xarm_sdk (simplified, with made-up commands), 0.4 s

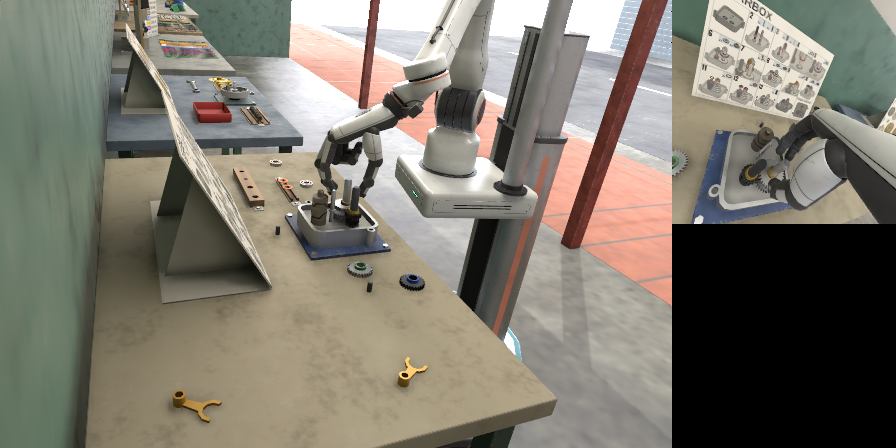R 420 292 106, 2 5 -100, 95 -30 0, 44, tips 22 34 177, 34 99 178, 9 99 178, -14 57 94, -30 55 85. Base. Camera 653 1309 534, -19 -87 -45, -98 16 9
arm.set_servo_cartesian([419.6, 291.7, 105.8, 179.8, -2.8, 72.4])
arm.set_gripper_position(274)
arm.move_thumb(21.5, 33.8, 176.6)
arm.move_index(33.7, 99.1, 178.3)
arm.move_middle(9.2, 98.9, 177.8)
arm.move_ring(-14.2, 57.3, 94.1)
arm.move_little(-30.5, 55.1, 84.8)
base.move(0.0, 0.0, 0.0)

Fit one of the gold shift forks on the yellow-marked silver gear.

arm.set_servo_cartesian([431.3, 309.1, 165.9, 179.6, -1.0, 81.0])
arm.set_gripper_position(273)
arm.move_thumb(21.4, 33.9, 176.6)
arm.move_index(33.7, 98.8, 178.4)
arm.move_middle(9.1, 99.1, 177.9)
arm.move_ring(-14.3, 57.3, 93.6)
arm.move_little(-30.1, 55.2, 84.9)
base.move(-0.1, 0.2, 0.0)
